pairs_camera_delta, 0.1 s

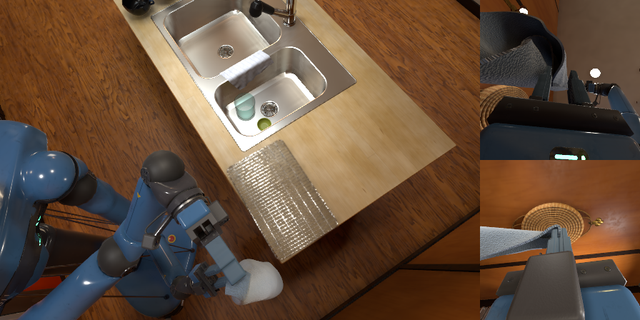R -7 181 475, 60 72 -34, -4 -40 -92, 3. L -38 326 865, 69 -44 -58, -58 -81 -9, 32. Camera 2061, -8 -33 -94

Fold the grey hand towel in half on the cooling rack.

R: position x=+0 y=+0 z=+0 rotation rx=-0.2 ry=+0.0 rz=+0.0 grip=-3 | L: position x=+11 y=-9 z=-4 rotation rx=+0.0 ry=+0.0 rz=+0.1
